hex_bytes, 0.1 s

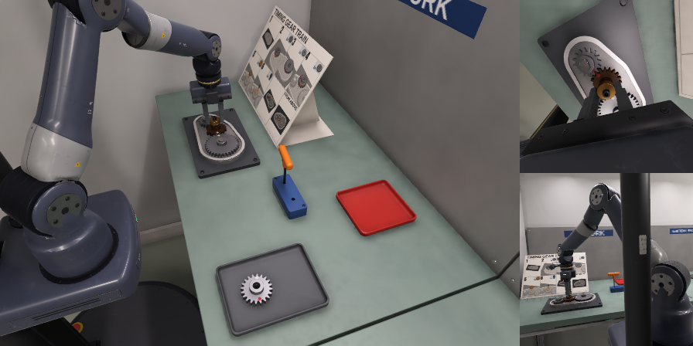R -148 594 854, 0 100 0, 98 0 21, 31. Base. Camera 664, -1 69 72, 100 2 0

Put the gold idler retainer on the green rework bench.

7FC7FF7DD800800800FF3800800800
